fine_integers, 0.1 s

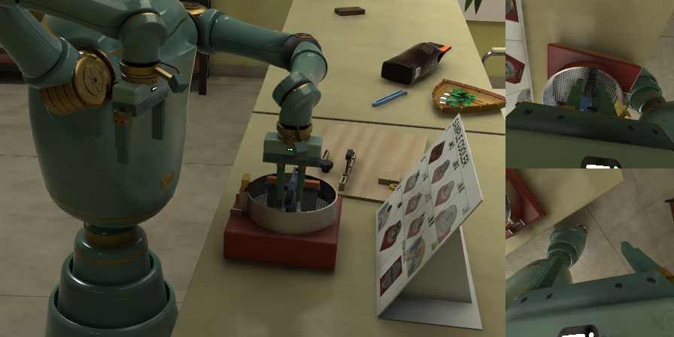R 280 -338 310, 0 0 -100, 0 -100 0, 110. L 474 -87 148, 0 0 -100, -97 -25 0, 26. Base. Camera 958 -1521 897, -33 84 -42, 92 39 5
27960,-33779,30961,-31403,-17,25,11000,47424,-8744,14840,-24854,19184,26,2581,0,0,0

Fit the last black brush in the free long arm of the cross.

27947,-33763,30974,-31406,-16,16,11000,47414,-8097,16892,-24853,19183,12,2581,3,-7,0
